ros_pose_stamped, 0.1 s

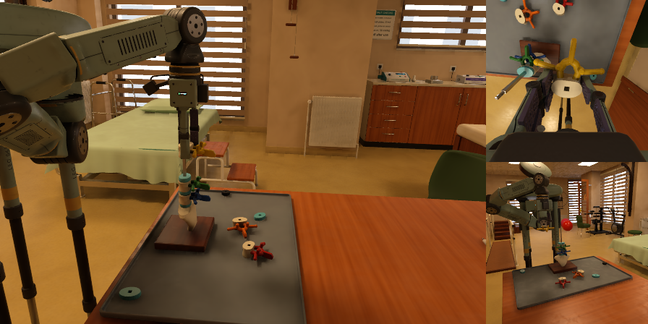R 556 16 293, 0 0 -100, 30 -95 0, 44. Base. Camera 874 -642 501, -26 91 -32, 96 29 2
pose: {position: {x: 0.5558, y: 0.0158, z: 0.2928}, orientation: {x: -0.988, y: -0.153, z: 0.002, w: 0.000}}
gripper: {position: 0.0438}
base: {forward: 0.0000, left: 0.0000, turn_left: 0.000}

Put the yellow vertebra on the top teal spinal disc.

pose: {position: {x: 0.5470, y: 0.0328, z: 0.3188}, orientation: {x: -0.986, y: -0.166, z: 0.002, w: 0.000}}
gripper: {position: 0.0336}
base: {forward: 0.0001, left: 0.0000, turn_left: 0.000}
